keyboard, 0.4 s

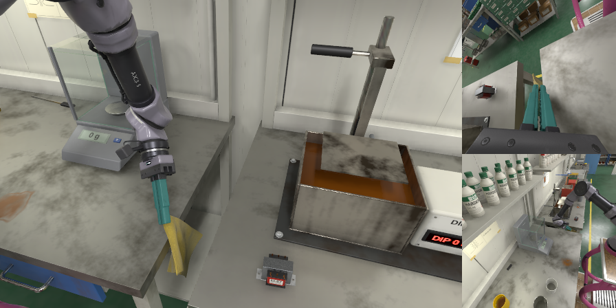R -149 514 434, 18 68 -71, -73 58 36, 3. Camera 556, 0 61 79, 100 0 0

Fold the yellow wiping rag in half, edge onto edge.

> a50 f11 w9 i5 e4 l14 z2
